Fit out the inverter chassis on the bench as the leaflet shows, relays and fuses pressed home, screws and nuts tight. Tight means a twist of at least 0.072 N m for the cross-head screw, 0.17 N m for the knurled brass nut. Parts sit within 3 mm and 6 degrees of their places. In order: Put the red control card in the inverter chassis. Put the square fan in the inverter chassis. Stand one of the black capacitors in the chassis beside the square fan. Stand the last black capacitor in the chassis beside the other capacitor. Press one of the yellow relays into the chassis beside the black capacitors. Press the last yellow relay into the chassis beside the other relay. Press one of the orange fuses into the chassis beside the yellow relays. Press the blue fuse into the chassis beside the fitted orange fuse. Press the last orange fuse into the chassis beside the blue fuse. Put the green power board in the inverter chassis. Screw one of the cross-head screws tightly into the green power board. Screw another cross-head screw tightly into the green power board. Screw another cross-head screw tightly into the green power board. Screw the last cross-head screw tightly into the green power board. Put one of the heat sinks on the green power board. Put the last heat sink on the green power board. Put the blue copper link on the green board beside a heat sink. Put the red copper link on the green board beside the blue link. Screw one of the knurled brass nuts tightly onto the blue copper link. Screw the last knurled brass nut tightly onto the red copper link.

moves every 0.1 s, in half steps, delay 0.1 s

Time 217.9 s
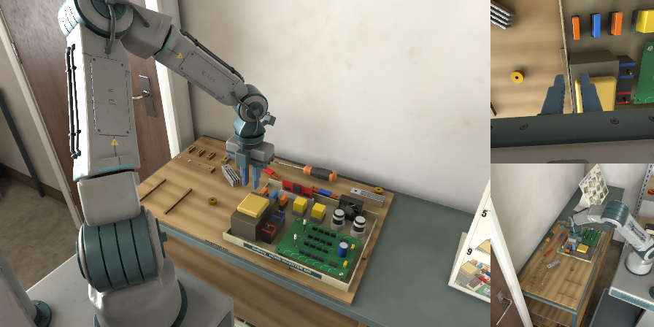C535 R501651444500600499588500452019e439537414

R426500586502466501500
R426500586502468501500
R426500586500468500500
R425502585500466500500
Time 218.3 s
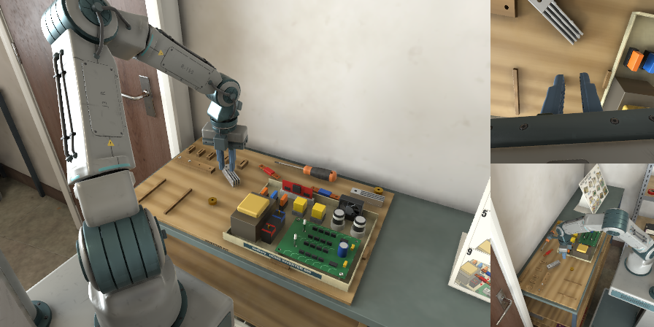C535 R485651463500600500597499476019e431541415

R426504586502464501500
R427508585502464501500
R428520583502464501500
R432536578500462500500
